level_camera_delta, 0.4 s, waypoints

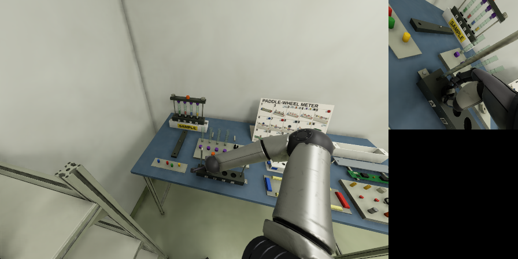R 71 610 401, 0 100 0, 6 0 100, 20, tips 12 22 104, 21 54 105, 6 55 105, -9 36 47. Base. Head -24 40. Camera 1508, 0 64 77, 100 0 0

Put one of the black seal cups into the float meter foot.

R500500500500499500505t500497500i500504500m501503500r500499500 B500500500
